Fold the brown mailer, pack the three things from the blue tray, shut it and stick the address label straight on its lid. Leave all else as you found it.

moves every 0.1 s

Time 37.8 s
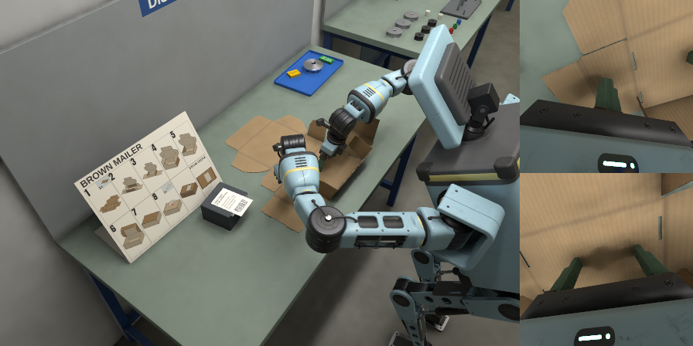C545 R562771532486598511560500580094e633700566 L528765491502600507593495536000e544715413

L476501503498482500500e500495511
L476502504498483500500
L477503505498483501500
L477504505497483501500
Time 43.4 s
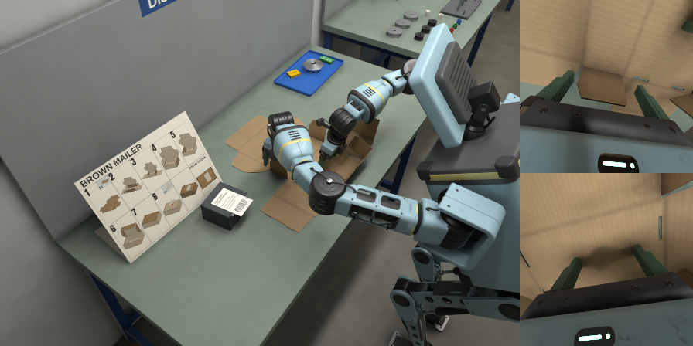C545 R562771532486598511560500580094e633700566 L518764514500600500582500442109e548714443

hold
L499501501
hold
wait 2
L498502500
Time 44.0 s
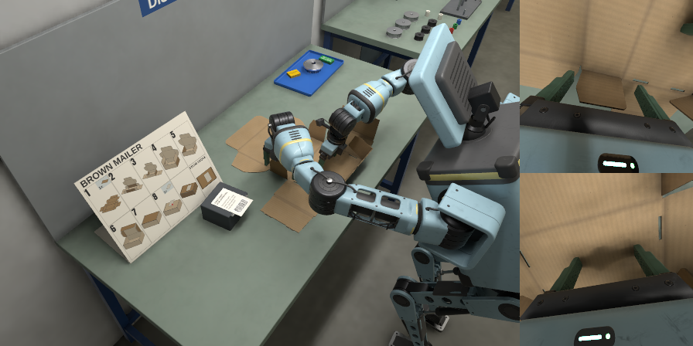C545 R562771532486598511560500580094e633700566 L518764514500600500581500442109e548714444

L497502500
hold
L498502501
hold
hold
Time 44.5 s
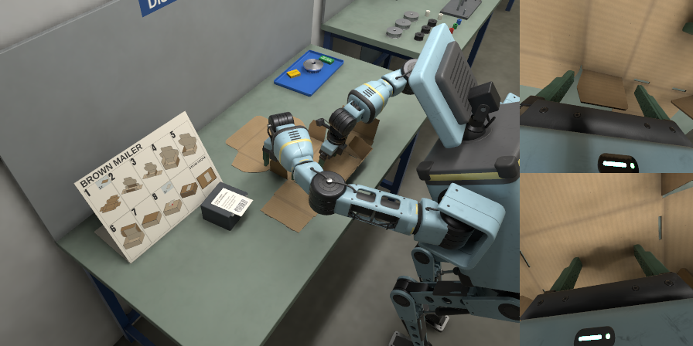C545 R562771532486598511560500580094e633700566 L518765514500600500582500442109e548714444

L505495497500501500500
L511488494
L512483491499501499500
L513482490498500497500
